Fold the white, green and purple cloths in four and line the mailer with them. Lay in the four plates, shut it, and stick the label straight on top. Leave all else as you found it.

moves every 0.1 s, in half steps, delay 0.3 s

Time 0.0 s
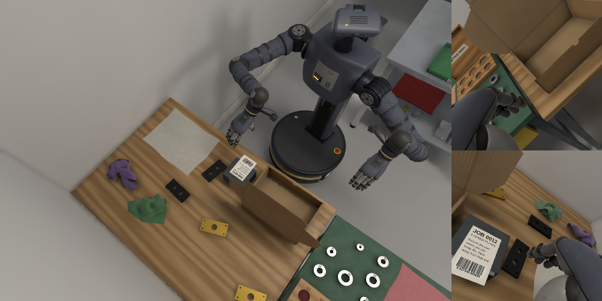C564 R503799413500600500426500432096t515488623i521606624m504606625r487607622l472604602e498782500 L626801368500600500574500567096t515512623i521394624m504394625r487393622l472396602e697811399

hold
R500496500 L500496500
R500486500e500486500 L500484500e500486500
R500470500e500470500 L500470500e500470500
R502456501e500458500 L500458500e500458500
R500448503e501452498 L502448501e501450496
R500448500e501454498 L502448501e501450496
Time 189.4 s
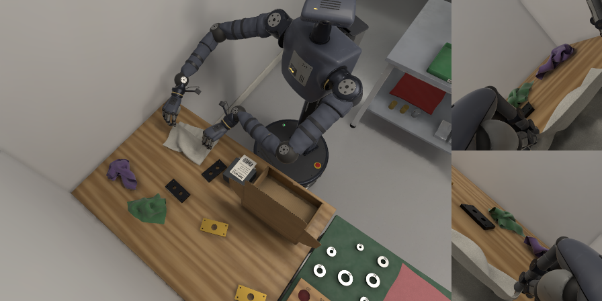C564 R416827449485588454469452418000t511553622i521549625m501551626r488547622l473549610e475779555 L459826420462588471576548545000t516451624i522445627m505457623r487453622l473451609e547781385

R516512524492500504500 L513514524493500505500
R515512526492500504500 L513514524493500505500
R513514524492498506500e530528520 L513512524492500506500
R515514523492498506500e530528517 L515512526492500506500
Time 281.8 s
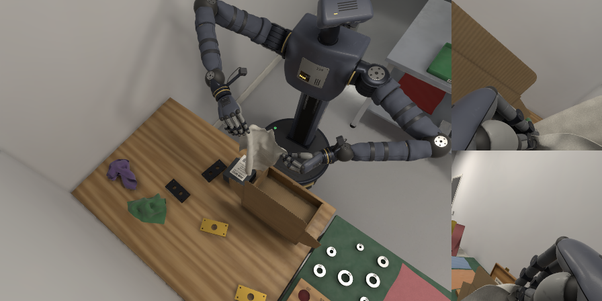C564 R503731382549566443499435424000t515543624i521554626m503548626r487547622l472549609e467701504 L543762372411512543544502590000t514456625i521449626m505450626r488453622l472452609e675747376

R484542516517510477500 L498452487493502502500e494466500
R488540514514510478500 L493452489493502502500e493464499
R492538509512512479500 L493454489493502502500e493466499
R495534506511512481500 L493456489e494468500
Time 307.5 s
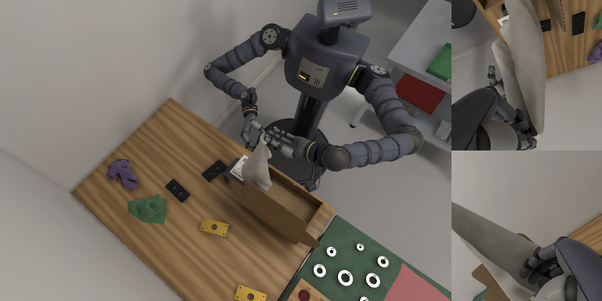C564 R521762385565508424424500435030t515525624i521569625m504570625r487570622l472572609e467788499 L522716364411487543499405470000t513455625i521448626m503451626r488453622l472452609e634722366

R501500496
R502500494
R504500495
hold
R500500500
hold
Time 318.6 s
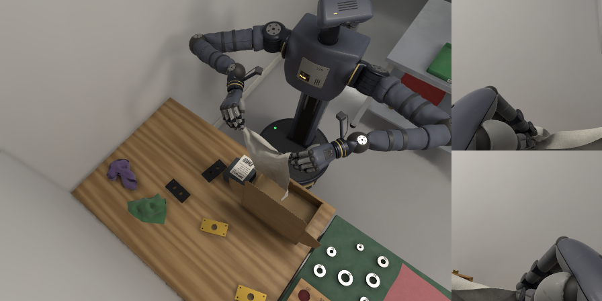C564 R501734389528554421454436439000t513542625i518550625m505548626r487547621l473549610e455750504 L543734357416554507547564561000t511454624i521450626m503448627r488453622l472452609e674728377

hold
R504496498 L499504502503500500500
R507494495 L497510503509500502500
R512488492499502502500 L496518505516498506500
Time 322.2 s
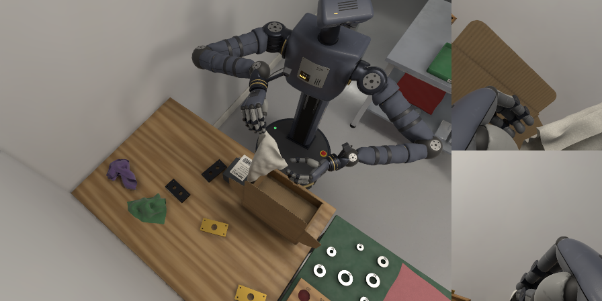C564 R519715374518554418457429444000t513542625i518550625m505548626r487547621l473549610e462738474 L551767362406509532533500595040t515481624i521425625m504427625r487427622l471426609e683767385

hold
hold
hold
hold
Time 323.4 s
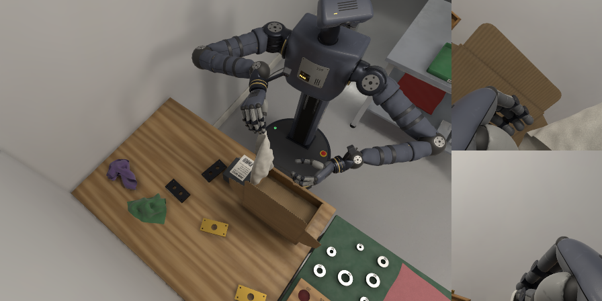C564 R519715374518554418457429444000t513542625i518550625m505548626r487547621l473549610e462738474 L553768361406509533533500594040t515481624i521426626m504426625r488426622l472423609e684767386

hold
hold
hold
hold
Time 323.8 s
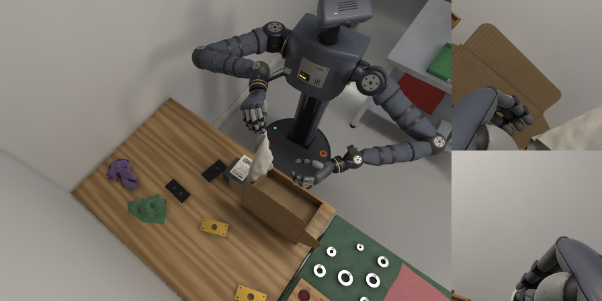C564 R518715374518554418457429444000t513542625i518550625m505548626r487547621l473549610e462738474 L553768361406509533533500594040t515481624i521426626m504426625r488426622l472423609e684767386

hold
hold
hold
hold
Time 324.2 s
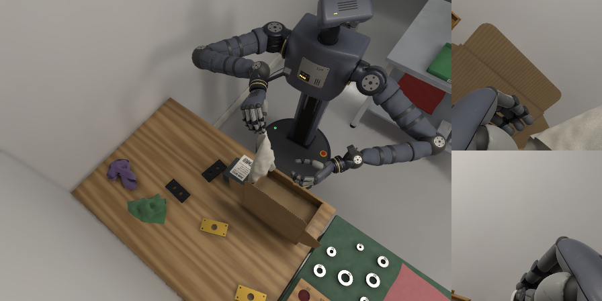C564 R518715374518554418457429444000t513542625i518550625m505548626r487547621l473549610e462738474 L553768361406509533533500594040t515481624i521426626m504426625r488426622l472423609e684767386

hold
hold
hold
hold
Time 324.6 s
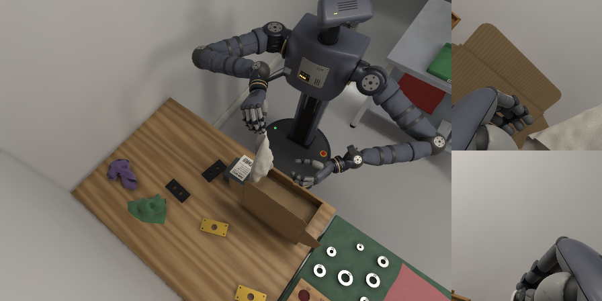C564 R518715374518554418457429444000t513542625i518550625m505548626r487547621l473549610e462738474 L553768361406509533533500594040t515481624i521426626m504426625r488426622l472423609e684767386

hold
hold
hold
hold
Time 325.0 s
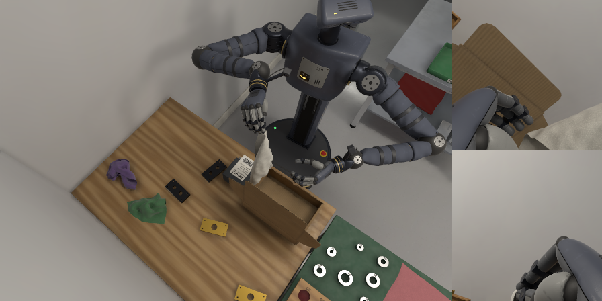C564 R518715374518554418457429444000t513542625i518550625m505548626r487547621l473549610e462738474 L553768361406509533533500594040t515481624i521426626m504426625r488426622l472423609e684767386

hold
hold
hold
hold
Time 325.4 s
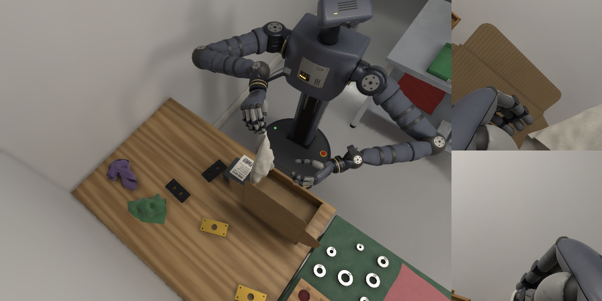C564 R518715374518554418457429444000t513542625i518550625m505548626r487547621l473549610e462738474 L553768361406509533533500594040t515481624i521426626m504426625r488426622l472423609e684767386

hold
hold
hold
hold
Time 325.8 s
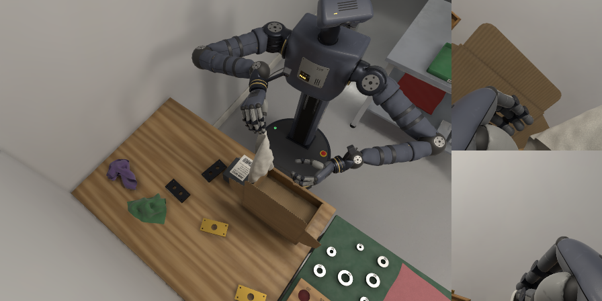C564 R518715374518554418457429444000t513542625i518550625m505548626r487547621l473549610e462738474 L553768361406509533533500594040t515481624i521426626m504426625r488426622l472423609e684767386

hold
hold
hold
hold
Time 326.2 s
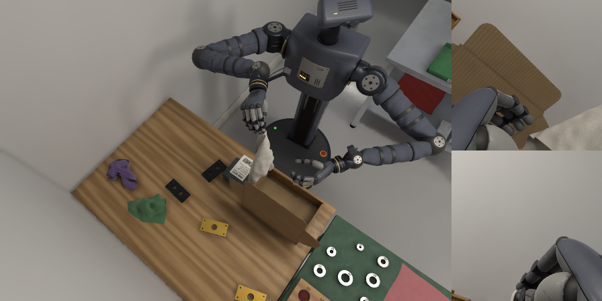C564 R518715374518554418457429444000t513542625i518550625m505548626r487547621l473549610e462738474 L553768361406509533533500594040t515481624i521426626m504426625r488426622l472423609e684767386

hold
hold
hold
hold
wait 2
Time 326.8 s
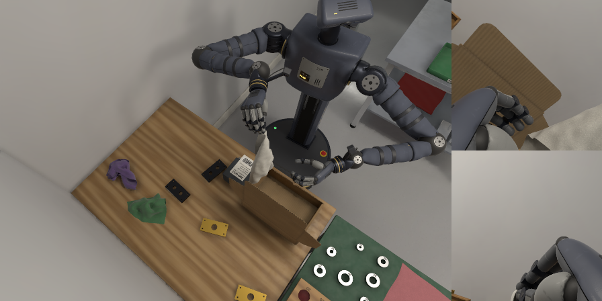C564 R518715374518554418457429444000t513542625i518550625m505548626r487547621l473549610e462738474 L553768361406509533533500594040t515481624i521426626m504426625r488426622l472423609e684767386

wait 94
R500500500500502500500
R500500500501504498500 L497498503500498500500
R500500500501506496500 L496498505500496500500
R498498499499510492500 L494496508500496500500
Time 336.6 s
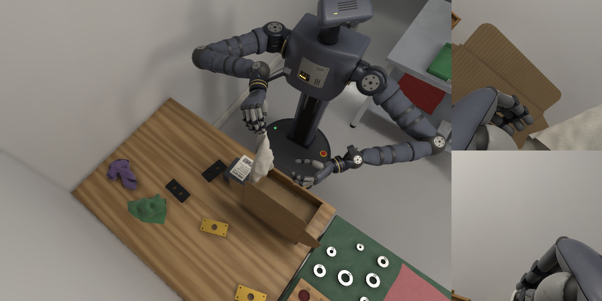C564 R518715374518554418457429444000t513542625i518550625m505548626r487547621l473549610e462738474 L553768361406509533533500594040t515481624i521426626m504426625r488426622l472423609e684767386

R500498497501512490500 L492496509500494500500
R498500496501512490500 L491496508500494500500
R498500496501512490500 L492498506500494500500
R498502496502512491500 L492496506500494500500
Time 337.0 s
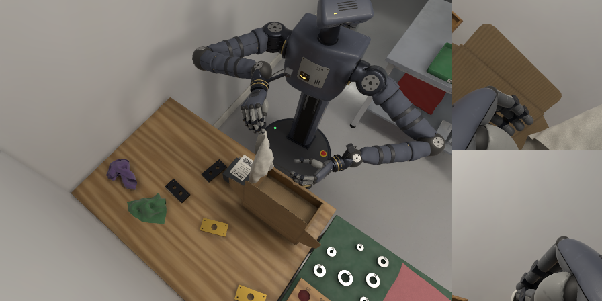C564 R518715373516553417450432447000t513542625i518550625m505548626r487547621l473549610e463738471 L552768362405509531531500595040t515481624i521426626m504426625r488426622l472423609e683769386

R497500497502512491500 L494496508500494500500
R497500497502514488500 L494496508500494500500
R500500497502514488500 L492498506500494500500
R498500496502512491500 L492498506500494500500
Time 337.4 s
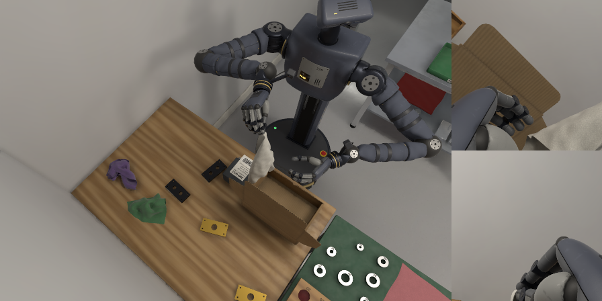C564 R518715372512553416441436451000t513542625i518550625m505547626r487547621l473549610e465737467 L550767364404509526526500596040t515481624i521426626m504426625r488426622l472423609e681772385

R498500496502512491500 L492496506500494500500
R497500497501512490500 L491496508500494500500
R497500497501512490500 L492496509500496500500
R497500497501512490500 L494496508500496500500
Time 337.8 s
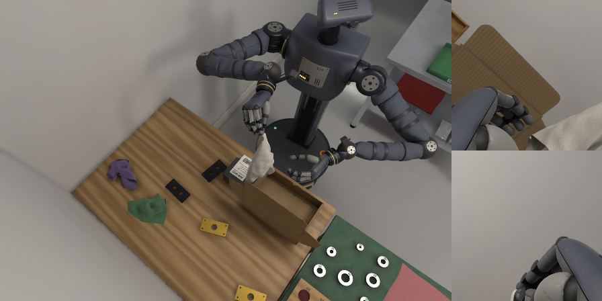C564 R517715371508553416432441456000t514542625i518551625m505547626r487547621l473549610e468737463 L549766365403509522522500598040t515481624i521426626m504426625r488426622l472423609e679775385

R498500496501514490500e513486485 L492496506500494500500
R500500494501514490500 L492496506500494500500
R497498495502512491500 L493496505500494500500
R498498496502510491500 L493496505500494500500
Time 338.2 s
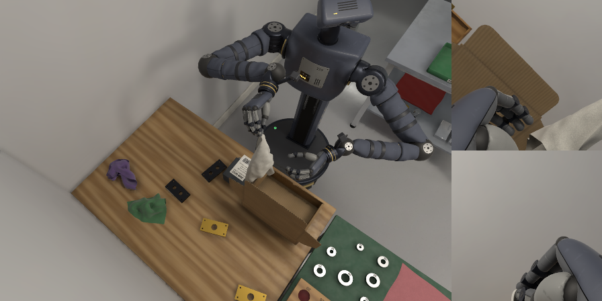C564 R516715371505553415424447462000t514542625i518551626m505547626r487547621l473549610e470735460 L547766366402509518518500598040t515481624i521426626m504426625r488426622l472423609e676777384

R497498497501508493500
R498500499501506496500 L496498505500498500500
hold
hold
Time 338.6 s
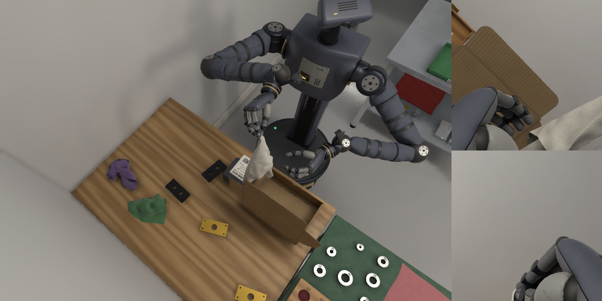C564 R516715370501554416418453469000t514542625i518551626m505547626r487547621l473549610e473734457 L546765367401509514514500599040t515481624i521426626m504426625r488426622l472423609e673780384

hold
L500500500
hold
hold
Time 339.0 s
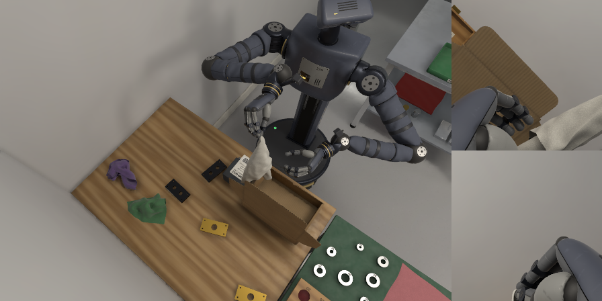C564 R516715369500554416416454470000t514542625i518551626m505547626r487547621l473549610e473734456 L545765367401509513513500599040t515481624i521426626m504426625r488426622l472423609e673780384

hold
hold
hold
hold
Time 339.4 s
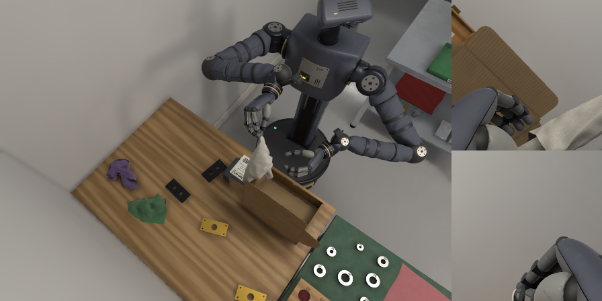C564 R516715369500554416417454470000t514542625i518551626m505547626r487547621l473549610e473734456 L545765367401509513513500599040t515481624i521426626m504426625r488426622l472423609e673780384

hold
hold
hold
hold
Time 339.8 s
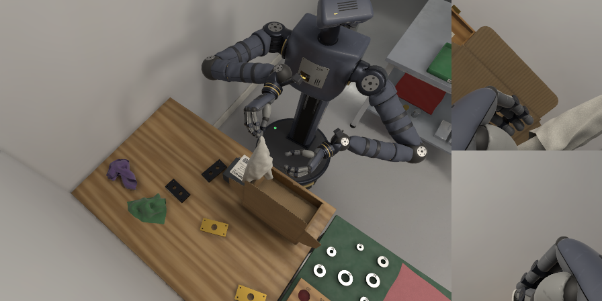C564 R516715370500554416417454470000t514542625i518551626m505547626r487547621l473549610e473734456 L545765367401509513513500599040t515481624i521426626m504426625r488426622l472423609e673780384

hold
hold
hold
hold
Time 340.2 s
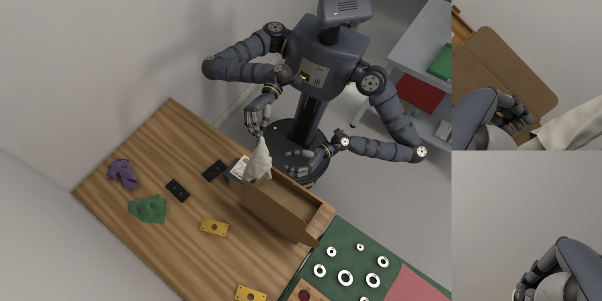C564 R516715370500554416417454470000t514542625i518551626m505547626r487547621l473549610e473734456 L545765367401509513513500599040t515481624i521426626m504426625r488426622l472423609e673780384

hold
hold
hold
hold
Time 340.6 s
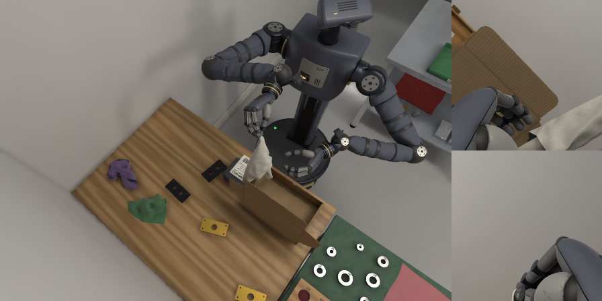C564 R516715370500554416417454470000t514542625i518551626m505547626r487547621l473549610e473734456 L545765367401509513513500599040t515481624i521426626m504426625r488426622l472423609e673780384

L496498505500498500500
L489498509
L479498516500496500500
L470496520500492500500
L468496520500492500500
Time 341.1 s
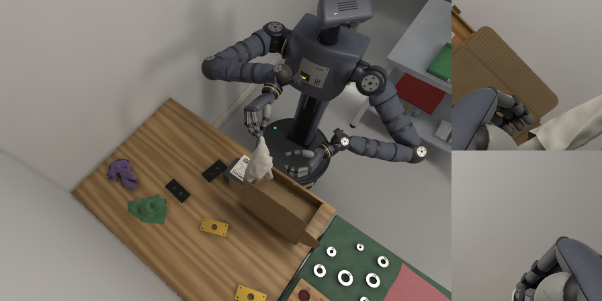C564 R516715369500554416417454470000t514542625i518551626m505547626r487547621l473549610e473734456 L545765368401509512513500599040t515481624i521426626m504426625r488426622l472423609e671781383

L466498518500492500500
L466498513499494502500e445526493
L465500507500494500500e448520493
L463504500e450518494
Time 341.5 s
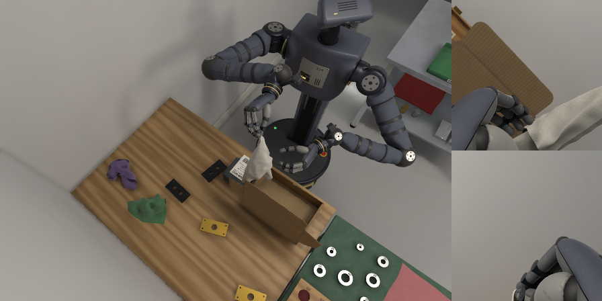C564 R515715370500554416417454470000t514542625i518551626m505547626r487547621l473549610e473734456 L539764372401509508508500600040t515481624i521426626m504426625r488426622l472423609e660789382

L463504497500496500500e453518497
L471504494
L483502496
L493500499
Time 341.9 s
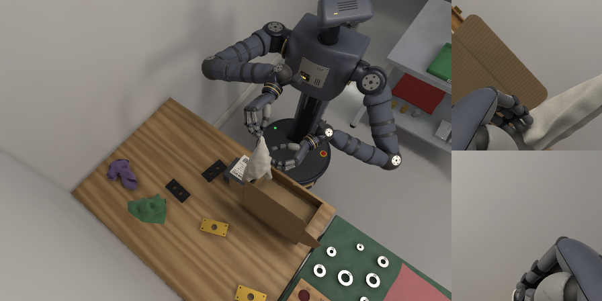C564 R516715370500554416417454470000t514542625i518551626m505547626r487547621l473549610e473734456 L531764373400509504504500600040t515481624i521426626m504426625r488426622l472423609e649793381

hold
L500500500
hold
hold
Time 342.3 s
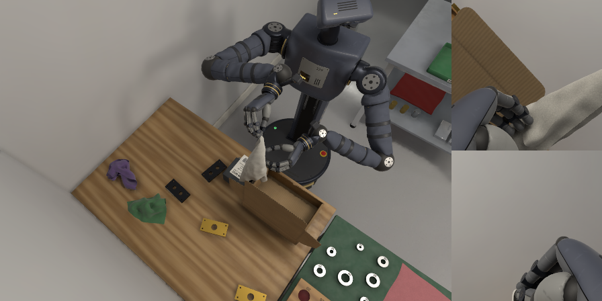C564 R516715369500554416417454470000t514542625i518551626m505547626r487547621l473549610e473734456 L527765372400509503503500600040t515481624i521426626m504426625r488426622l472423609e647794381

hold
hold
hold
hold
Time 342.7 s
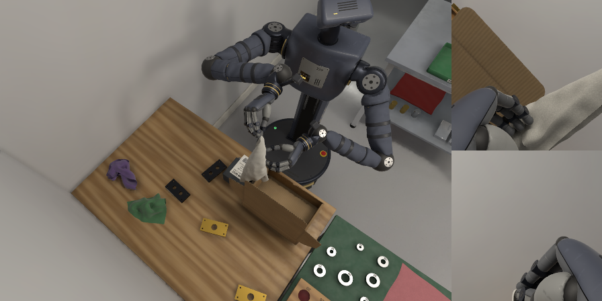C564 R515715369500554416417454470000t514542625i518551626m505547626r487547621l473549610e473734456 L527765372400509503503500600040t515481624i521426626m504426625r488426622l472423609e647794381

hold
hold
hold
hold
